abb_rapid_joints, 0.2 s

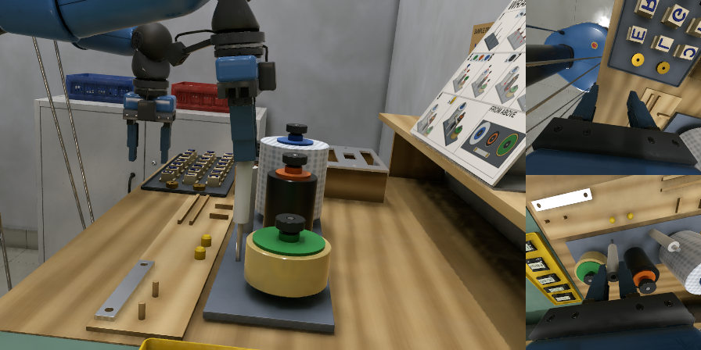R joints -2 1 105 0 -98 2, 468 -205 174, 14 0 -99, 1 100 0, 21. L joints -34 -24 111 0 -87 -51, 247 106 83, -1 1 -100, 99 10 -1, 52. Torso joints 843. Base. Camera 525 -860 303, -5 97 -24, 99 7 8
T_ROB_R: MoveAbsJ [-1.8,0.7,105.0,-0.4,-97.6,2.1], vmax, fine, tool0;
T_ROB_R: g_MoveTo 21.0;
T_ROB_L: MoveAbsJ [-33.5,-24.0,110.9,-0.1,-87.4,-50.7], vmax, fine, tool0;
T_ROB_L: g_MoveTo 52.2;
Set_torso [843.1];
Set_base [0.0,0.0,0.0];

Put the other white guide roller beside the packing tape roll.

T_ROB_R: MoveAbsJ [-1.7,0.6,104.2,-0.4,-96.7,2.1], vmax, fine, tool0;
T_ROB_R: g_MoveTo 0.0;
Set_base [-0.1,-0.1,0.0];
